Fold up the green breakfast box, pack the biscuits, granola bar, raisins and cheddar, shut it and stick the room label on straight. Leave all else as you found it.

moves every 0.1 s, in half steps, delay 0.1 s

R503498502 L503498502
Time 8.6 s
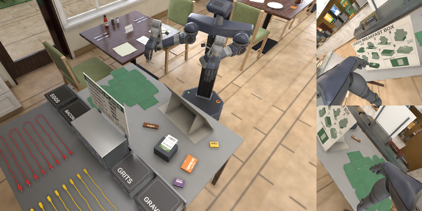C547 R490748619500600500459500409096t515488623i521606624m504606625r487607622l472604602e502762681 L589738543500600500541500591096t515512623i521394624m504394625r487393622l472396602e599752603

R503494500 L504494501
R503482500e500484500 L503482500e500484500
R504464501e500468500 L503468500e500468500
R503452502e498456499 L503454502e500456500
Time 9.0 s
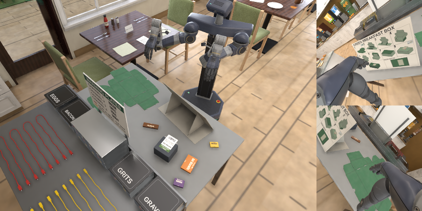C547 R490745618500600500459500409096t515488623i521606624m504606625r487607622l472604602e501761681 L589735542500600500541500591096t515512623i521394624m504394625r487393622l472396602e599750602

R503450502e498454496 L503450502e500454497
R502452501e500456497 L502452501e500456497
R503456500e500458500 L503456500e500458500
R503458500e500460500 L504458501e500460500
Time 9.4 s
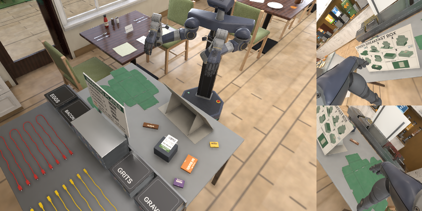C547 R490734618500600500459500409096t515488623i521606624m504606625r487607622l472604602e501748680 L589724543500600500541500591096t515512623i521394624m504394625r487393622l472396602e599738602

R503460502e500462500 L503460502e500462500
R503460502e500464500 L503462502e500464500
R504462501e500464500 L504464501e499464502
R504472501e504472501 L504472501e500472503
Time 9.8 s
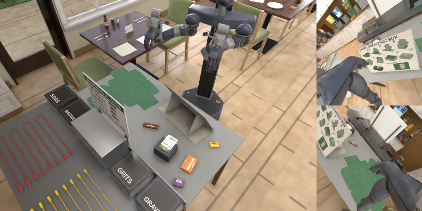C547 R490726619500600500459500409096t515488623i521606624m504606625r487607622l472604602e501742680 L589716543500600500541500591096t515512623i521394624m504394625r487393622l472396602e599732602

Re506488502 Le500486503
R502496501
L502500501
hold
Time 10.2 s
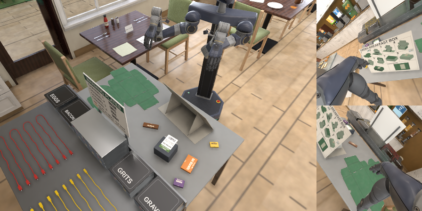C547 R490724619500600500459500409096t515488623i521606624m504606625r487607622l472604602e502739681 L589714543500600500541500591096t515512623i521394624m504394625r487393622l472396602e599728603

hold
hold
B504495494
B510486483
B517476471
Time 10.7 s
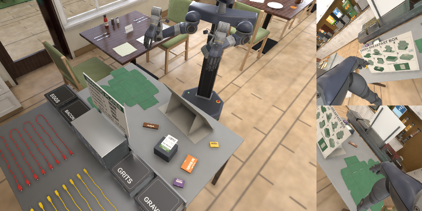C547 R490723619500600500458500409096t515488623i521606624m504606625r487607622l472604602e501738681 L588714543500600500542500591096t515512623i521394624m504394625r487393622l472396602e598728603

B523468460
B528460451
B532453444
B535449439
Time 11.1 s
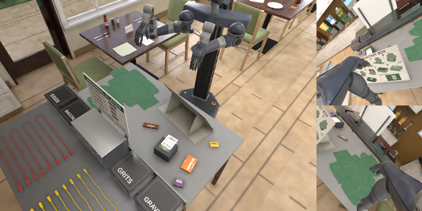C547 R465724635500600500446500416096t515488623i521606624m504606625r487607622l472604602e482738698 L552714546500600500554500584096t515512623i521394624m504394625r487393622l472396602e565728605

B536447436
B535447435
B534448437
B532452442
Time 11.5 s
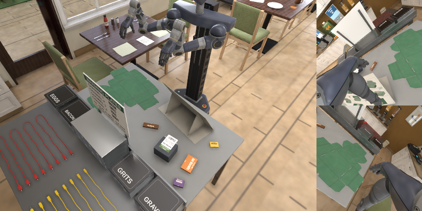C547 R437724660500600500433500426096t515488623i521606624m504606625r487607622l472604602e467738716 L507714557500600500567500574096t515512623i521394624m504394625r487393622l472396602e536728612

B529458449
B525465458
B519474468
B512483479
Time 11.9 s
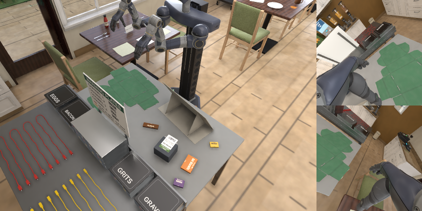C547 R415724688501600500422500438096t515488623i521606624m504606625r487607622l472604602e454738738 L469714575501600500578500562096t515512623i521394624m504394625r487393622l472396602e505728624

B505493490
hold
hold
hold
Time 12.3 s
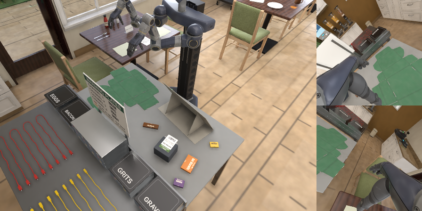C547 R412723694500600500420500441096t515488623i521606624m504606625r487607622l472604602e451738743 L461714580500600500581500559096t515512623i521394624m504394625r487393622l472396602e498728627

hold
hold
hold
hold
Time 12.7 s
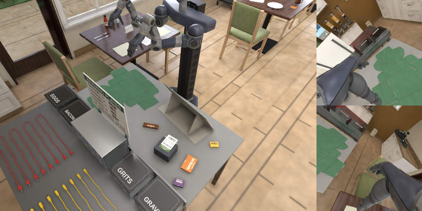C547 R411724694500600500420500441096t515488623i521606624m504606625r487607622l472604602e452738743 L460714580500600500581500559096t515512623i521394624m504394625r487393622l472396602e498728628

hold
hold
hold
Li499500500m500505500r500501500
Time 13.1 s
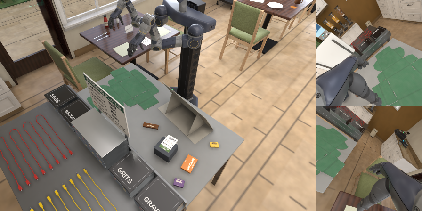C547 R411724694500600500420500441096t515488623i521606624m504606625r487607622l472604602e451738743 L461714580500600500581500559096t515512623i521394624m504394625r487393622l472396602e498728627

Li497500500m500529496r500518501l500505503
Li496500500m501553477r501548490l503533506
Li495500500m502552460r502562461l507560489
Lm502530456r502543450l507556460
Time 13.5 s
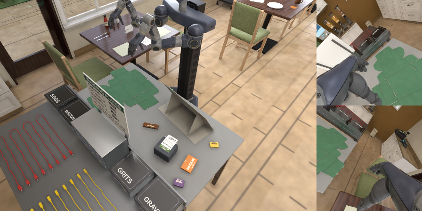C547 R411724694500600500420500441096t515488623i521606624m504606625r487607622l472604602e451738743 L461714580500600500581500559086t515512623i518394624m504426619r488417621l473407607e498728627

Lm501510472r501516459l502528455
Lm500501489
Lm500500497r501500494l500498491
Lr501500498l501500496
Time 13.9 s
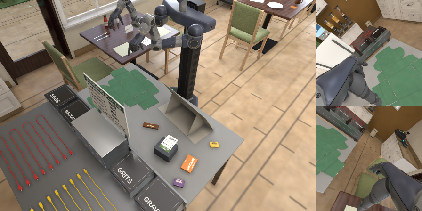C547 R411724694500600500420500441096t515488623i521606624m504606625r487607622l472604602e451738743 L461714580500600500581500559072t515512623i515395624m506456575r490460568l478461563e498728627

Lr500500498l501500498
Ri499500500m500490500r500497501 Lr500500499l501500498
Ri497500500m500466493r500476499l501488505
Ri495500500m501446471r501442481l505457504
Ri495500500m502452457r502441455l507438480
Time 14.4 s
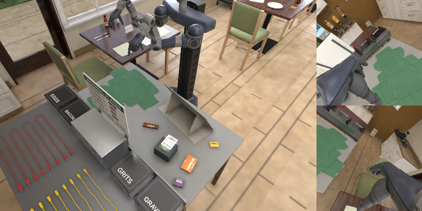C547 R411724694500600500420500441095t515488623i520606624m504591624r487599623l472601604e451738743 L461714580500600500581500559072t515512623i515395624m506456574r490460566l479461560e498728627

Rm501475463r503464451l505451456
Rl503480459
Rm501498493
Rm501499494l500501492
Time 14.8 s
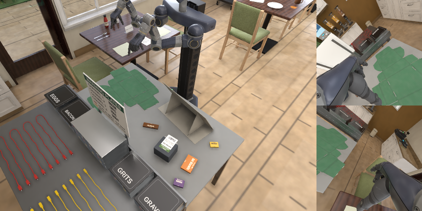C547 R411724694500600500420500441072t515488623i515605624m506544579r490540571l479538565e451738743 L461714580500600500581500559072t515512623i515395624m506456574r490460566l479461560e498728627

Rr500500498l500501497
Rr500501496l500500497
hold
Rr500500498l500500499
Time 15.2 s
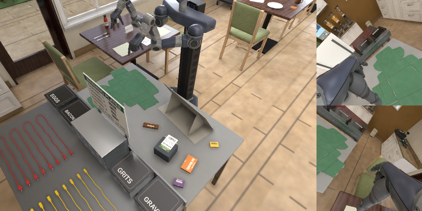C547 R411724694500600500420500441072t515488623i515605624m507543574r490540568l479539561e451738743 L461714580500600500581500559072t515512623i515395624m506456574r490460566l479461560e498728627

Rr500500499
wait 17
R504502495500498500500t500501500i500498501 L504502498500498500500t500499500i500502501
R501514473497488500500t500509502i500485502e506506505 L504518488504490498500t500491502i500515502e503506510
R497532446496478502500t500512501i500483499e513506513 L503540477507480498500t500488501i500517499e505508519
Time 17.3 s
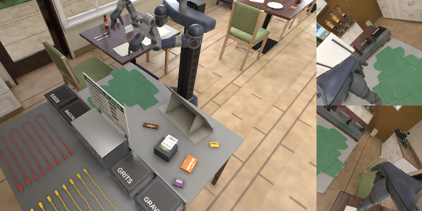C547 R411724693500600500421500439070t515489623i515604624m507543574r490540566l479539560e451739743 L461715580501600500580499561070t515511623i515396624m506456574r490460566l479461560e498728627

R493548423492466504500t500514499i500487496e514508514 L502560466511470496500t500486499i500513496e508508529
R492560407489458504500t500511495i500490486e507524495 L502574458512464494500t500489495i500510486e508504535
R494566398489456504500t500511489i500496492e495540468 L502582456513460493500t500489489i500504492e509500530
R492566394489454504500t500510485i500497492e489546450 L503586454513458493500t500490485i500503492e504510508
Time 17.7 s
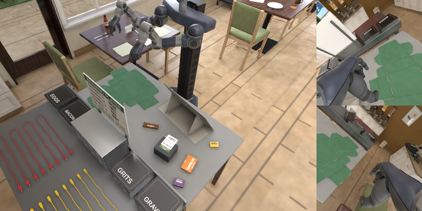C547 R409736676499600494439495421042t515506621i515582616m507543574r490540566l479539560e454741744 L461729572503599510563491577042t515494621i515418616m506456574r490460566l479461560e500729633

R492566394489454504500t500508493i500497497 L504586450515456494500t500492493i500503497e502524484
R492566394489454504500t500509502i502487493m500500498r500500498l500500498e490546433 L504586450515456494500t500491502i502513493m500500498r500500498l500500498e501528473
R492566394489454504500t500500498i500498497m499500500r499500500l501500500 L503586451513456493500t500500498i500502497m500501500r499500500l500501500
R492566394489454504500t500503497i500498501m499500500r500500499l501500500 L502586453513456493500t500497497i500502501m500500499r500500499l500500499
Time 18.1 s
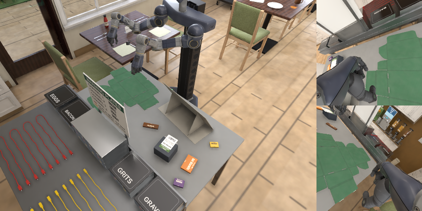C547 R407750652501599487470487405026t516517614i516574609m507543573r490540565l478539559e451750732 L461747562503597522535478591026t516483614i516426609m506456573r490460565l479461559e500733632

R493566397488454506500t500497495i499506500m500500501r500500501l500500501 L503584454515458494500t500503495i499494500m500500501r500500501l500500501
R493568397488454506500i500503499 L506586454515458494500i500497499
R490568397489454504500 L502588456512462494500
R490572400489458504500 L500594459510468497500e503516461
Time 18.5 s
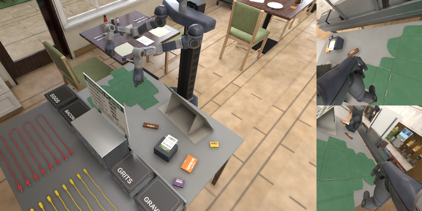C547 R404767627505598479509478403031t516515608i516579609m506543574r490540566l478539559e446753712 L461769551499594535500465594031t516485608i516421609m506456574r490460566l479461560e501739621

R488584416492466504500 L496594466506480499500e509526466
R483598438495476503500 L494592475503490500500e513534467
R480598464495488503500 L494582482
R480590484 L493570487
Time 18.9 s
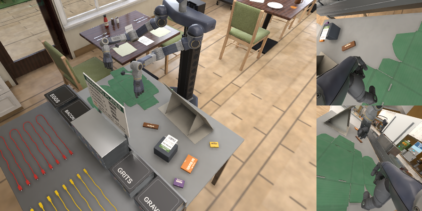C547 R401785613508597476527475407031t516515608i516579609m506543574r490540566l478539560e444752700 L459787546496593538490462592031t516485608i516421609m506456574r490460566l479461560e502743616

R482574496 L492556488
R488556498 L493542492
R494530498 L499522494
hold
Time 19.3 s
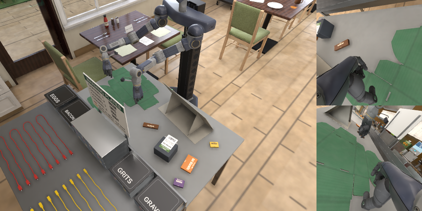C547 R397800612508597475527474407031t516515608i516579609m506543574r490540566l478539560e446753692 L457799544496593538490462592031t516485608i516421609m506456574r490460566l479461560e505748612

hold
L502498501500500500500
hold
hold
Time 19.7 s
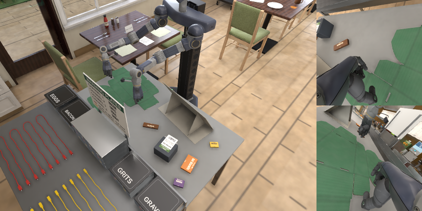C547 R397800612507597475527474407031t516515608i516579609m506543574r490540566l478539560e446752691 L457799544496593537490462592031t516485608i516421609m506456574r490460566l479461560e505748612

hold
hold
R506496502 L504498501
L504496501
R506496502 L504498501
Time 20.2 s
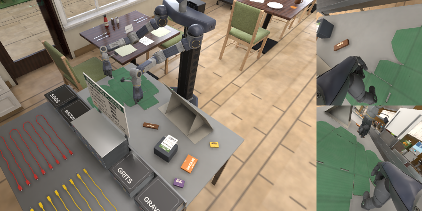C547 R397800612507597475527474407031t516515608i516579609m506543574r490540566l478539560e446753691 L457799543496593537490462592031t516485608i516421609m506456574r490460566l479461560e505748612

hold
hold
hold
R497532500 L497532498
R493562502501500498500 L492562497
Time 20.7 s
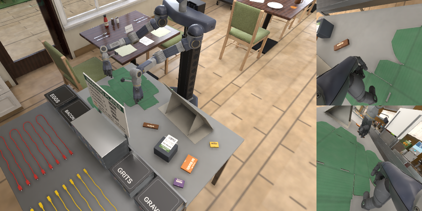C547 R398800612507597475527474407031t516515608i516579609m506543574r490540566l478539560e446753692 L457799543496593537490462592031t516485608i516421609m506456574r490460566l479461560e505748612

R498556499 L494558498
R504530495 L499532502
R511512493 L498512509
R514504488 L493504518
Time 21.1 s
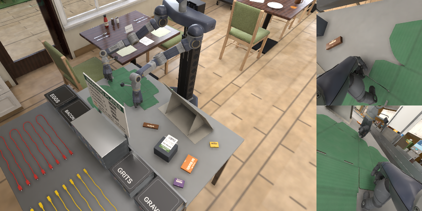C547 R396810611508597475527474407031t516515608i516579609m506543574r490540566l478539560e446751685 L456809543496593537490462592031t516485608i516421608m506456574r490460566l479461560e507751609

R517504482 L488504521
R517502482 L488502518i500499501
R516496487 L490496515
R514488488t502501500 L492488514i500502502
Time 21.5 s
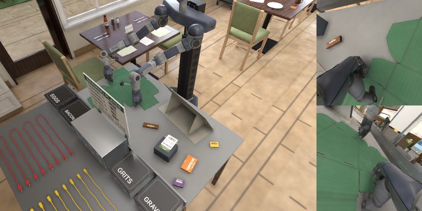C547 R398810609507597476527475407033t514513608i516579609m506543574r490540566l478539560e447752685 L454809546496593536489464593033t516485608i515417608m506456574r490460566l479461560e506751611

R513478487 L492480514i501506501
R513470487e497500510 L493472515i501509500e489482507
R521466481t503504498 L486468524i502513499
R529466470t503505498 L479470537502502501500i502515498
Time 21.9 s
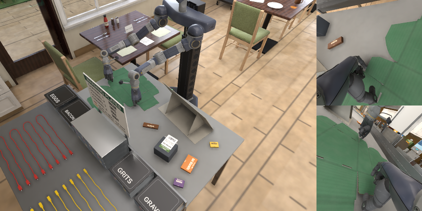C547 R399807608507597476527475407035t514511610i516579609m506543574r490540566l478539560e446752687 L453806546496593536489463592036t516485608i514411611m506456574r490460566l479461560e505749612

R535468459 L470472545i503518497
R541474451t505508497 L465478551i504523497
R546484442t506510497 L457488560i504527496
R548500436t506510498 L452502567i504528496
